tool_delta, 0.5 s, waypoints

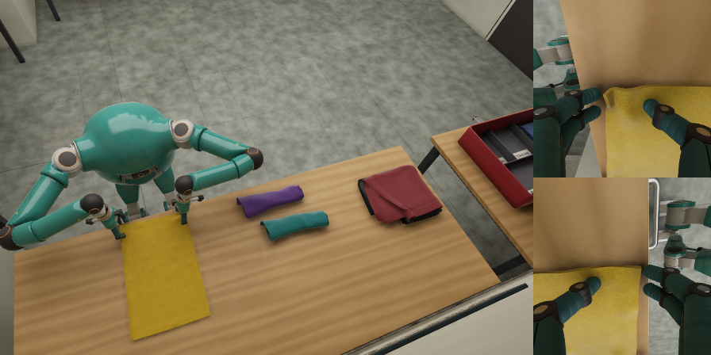R -479 1307 587, 15 99 7, -29 -2 96, 48, tips 0 -33 146, 12 32 146, -12 32 147. L -252 1307 655, -17 98 -3, 30 2 -95, 47, tips 0 33 146, 12 -32 146, -12 -32 146. Base. Camera 2130, 7 83 55, 100 -8 0

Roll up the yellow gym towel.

R499500505500500500499t500500500i500500500m500500500 L500500506500500500499t500500499i500500500m500500500 B500500500
